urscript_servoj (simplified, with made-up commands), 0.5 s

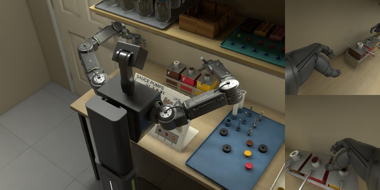R joints 110 41 -119 94 89 -20 77, 625 -75 225, 3 70 -71, 100 -3 1, 43, tips 12 11 105, 20 67 106, 5 67 105, -9 34 56, -18 33 50. L joints 99 66 -97 67 139 -63 -11, 580 359 243, -16 -62 -76, -97 26 0, 49, tips 13 -8 104, 20 -70 106, 5 -70 106, -8 -34 55, -18 -33 50. Torso joints 732. Base. Camera -767 -805 1391, 56 50 -66, 62 -78 -6
right: servoj([1.9255, 0.7207, -2.0706, 1.6474, 1.5448, -0.3440, 1.3417])
right: rq_move(118)
right: set_thumb([0.012, 0.011, 0.105])
right: set_index([0.020, 0.067, 0.106])
right: set_middle([0.005, 0.067, 0.105])
right: set_ring([-0.009, 0.034, 0.056])
right: set_little([-0.018, 0.033, 0.050])
left: servoj([1.7222, 1.1444, -1.7007, 1.1662, 2.4272, -1.1074, -0.1861])
left: rq_move(100)
left: set_thumb([0.013, -0.008, 0.104])
left: set_index([0.020, -0.070, 0.106])
left: set_middle([0.005, -0.070, 0.106])
left: set_ring([-0.008, -0.034, 0.055])
left: set_little([-0.018, -0.033, 0.050])
set_torso([0.732])
set_base([0.000, 0.000, 0.0000])

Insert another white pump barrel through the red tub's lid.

right: servoj([1.8453, 1.0590, -1.9283, 1.7010, 1.9595, -0.4956, 0.6959])
right: rq_move(117)
left: servoj([1.7226, 1.1440, -1.7011, 1.1662, 2.4262, -1.1069, -0.1854])
left: rq_move(101)
left: set_thumb([0.013, -0.008, 0.105])
left: set_middle([0.005, -0.070, 0.105])
left: set_little([-0.018, -0.032, 0.050])
